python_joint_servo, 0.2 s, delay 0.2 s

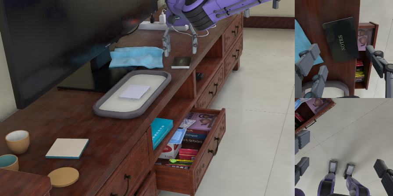R joints 116 38 -56 104 -102 108 -93, 582 81 489, 0 0 -100, 0 -100 0, 128. L joints 91 54 -27 65 57 -96 -15, 780 295 338, -1 0 -100, -55 -83 1, 90. Torso joints 79. Camera -757 1048 924, 85 -33 -41, -39 -92 -8
right.servo_j([2.021, 0.659, -0.975, 1.820, -1.785, 1.881, -1.618])
right.gripper.move(0.128)
left.servo_j([1.586, 0.936, -0.477, 1.130, 0.992, -1.678, -0.262])
left.gripper.move(0.090)
torso.move(0.079)

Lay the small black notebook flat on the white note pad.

left.servo_j([1.591, 0.897, -0.495, 1.078, 0.964, -1.632, -0.270])
